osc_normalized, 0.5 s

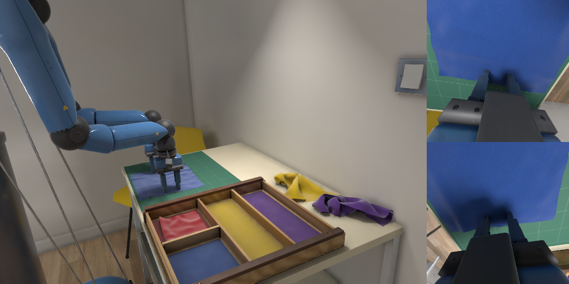R 421 -57 806, 0 0 -100, 100 -3 0, 40. L 425 148 806, 0 0 -100, -100 3 0, 40. Base. Camera 195 -1021 1286, 37 88 -31, 91 -41 -7

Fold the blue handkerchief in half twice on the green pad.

[0.000, -0.001, -0.006, 0.003, 0.003, -0.001, 0.28, -0.003, -0.002, 0.001, 0.007, 0.000, 0.000, 0.28, 0.000, 0.000, 0.000]
